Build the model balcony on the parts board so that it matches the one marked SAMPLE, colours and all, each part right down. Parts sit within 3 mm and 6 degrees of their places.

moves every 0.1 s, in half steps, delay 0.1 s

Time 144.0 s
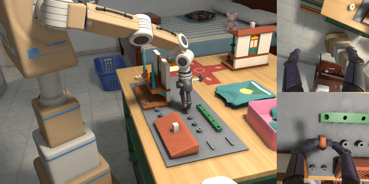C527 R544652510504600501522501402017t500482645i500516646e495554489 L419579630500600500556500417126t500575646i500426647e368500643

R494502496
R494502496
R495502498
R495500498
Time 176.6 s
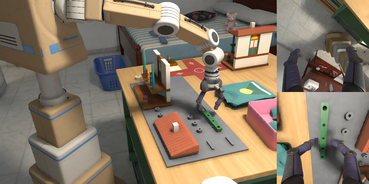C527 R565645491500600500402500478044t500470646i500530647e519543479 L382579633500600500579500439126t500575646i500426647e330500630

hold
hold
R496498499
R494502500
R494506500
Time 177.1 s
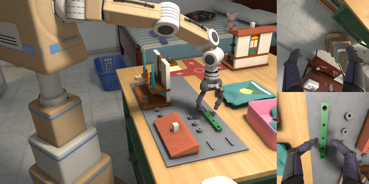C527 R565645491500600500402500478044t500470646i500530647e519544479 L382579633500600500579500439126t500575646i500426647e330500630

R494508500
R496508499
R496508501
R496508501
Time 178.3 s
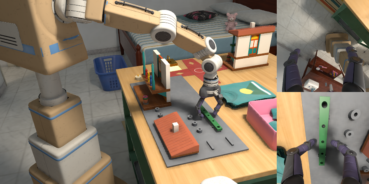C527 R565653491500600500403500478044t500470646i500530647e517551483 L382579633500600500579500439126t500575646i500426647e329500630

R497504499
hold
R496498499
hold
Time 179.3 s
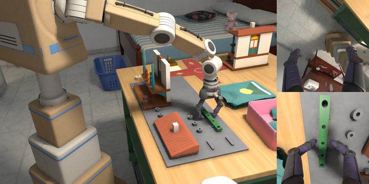C527 R565654491500600500402500478036t500474646i500526647e516553484 L382579633500600500579500439126t500575646i500426647e330500630

Rt500505500i500495500
Rt500505500i500495500
Rt500505500i500495500
Rt500505500i500495500
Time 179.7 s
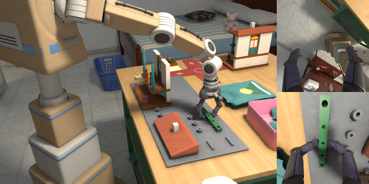C527 R565654491500600500402500478024t500480646i500521647e516553484 L382579633500600500579500439126t500575646i500426647e330500630

Rt500505500i500495500
Rt500501500i500499500
Rt500507497i500489496
Rt500515493i500478490
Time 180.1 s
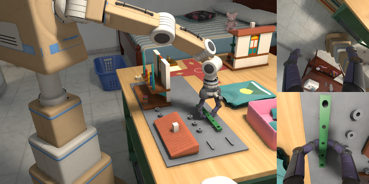C527 R565654491500600500402500478018t500483646i500518647e516553484 L382579633500600500579500439126t500575646i500426647e330500630

Rt500522490i500469484
Rt500520490
hold
Rt500520491
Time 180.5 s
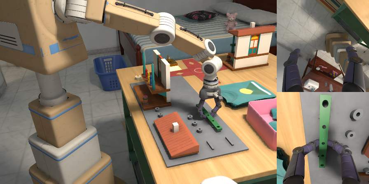C527 R565654491500600500402500478016t500485645i500517646e516553484 L382579633500600500579500439126t500575646i500426647e330500630

Ri500469485
hold
hold
R496488499
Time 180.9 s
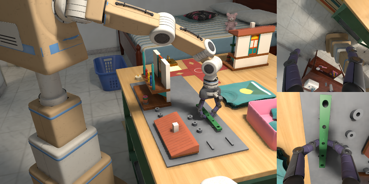C527 R565654491500600500402500478016t500485645i500517646e516553484 L382579633500600500579500439126t500575646i500426647e329500630

R496480499
R496470499
R495462498499502498500
R493454498
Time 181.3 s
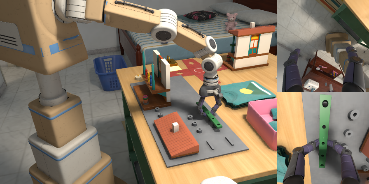C527 R565650491501600500402501478016t500485645i500517646e518547480 L382579633500600500579500439126t500575646i500426647e329500630

R493450498
R491452499
R491454499
R489454500
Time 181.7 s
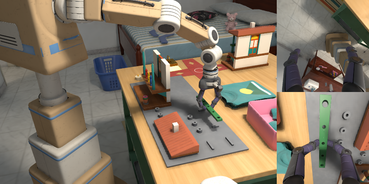C527 R564641491501600500402501479015t500485645i500517646e520539474 L382579633500600500579500439126t500575646i500426647e330500630

R489452500
R489456500
R492458503
R492468503
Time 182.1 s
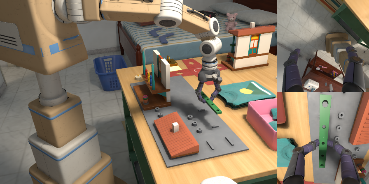C527 R563632491501600500402501479015t500485645i500517646e520533469 L382579633500600500579500439126t500575646i500426647e330500630

R494478502
R494486500
R496492499
hold
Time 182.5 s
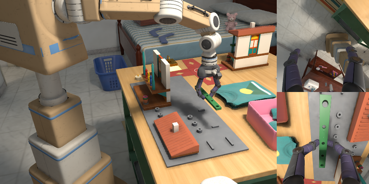C527 R563629491501600500402501479015t500485645i500517646e520532468 L382579633500600500579500439126t500575646i500426647e330500630

hold
R496492499
R494486502
R492476503
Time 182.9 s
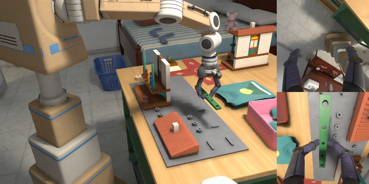C527 R562628491501600499402501479015t500485645i500517646e520531468 L382579633500600500579500439126t500575646i500426647e330500630

R491468503
R486462503
R484456503
R483452506499498503500
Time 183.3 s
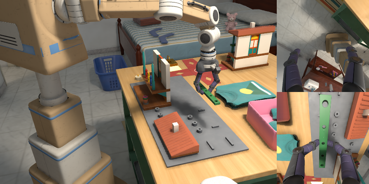C527 R560622492501600500402501479015t500485645i500517646e520528465 L382579633500600500579500439126t500575646i500426647e329500630

R481450507
R480450509
R479454507
R477454508
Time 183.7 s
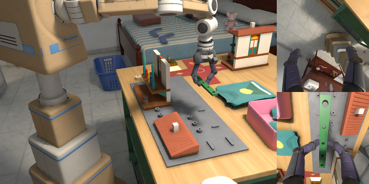C527 R557612494500600499402500478015t500485645i500517646e519524462 L382579633500600500579500439126t500575646i500426647e330500630

R477456508
R477454508
R478456510e497476497
R475458513
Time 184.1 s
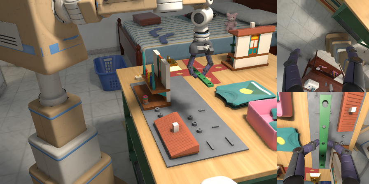C527 R553603496500600499402500478015t500485645i500517646e518521459 L382579633500600500579500439126t500575646i500426647e330500630

R472460516
R469464520
R468468522
R464472525
